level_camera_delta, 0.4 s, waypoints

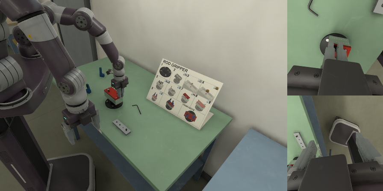R -200 516 432, 0 100 0, -69 0 -72, 94. L -124 696 890, 0 100 0, -73 0 -69, 8. Base. Camera 1602, 2 62 79, 100 -3 0

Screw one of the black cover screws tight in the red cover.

R500500500500500500500 L492500498499607500492 B500500500
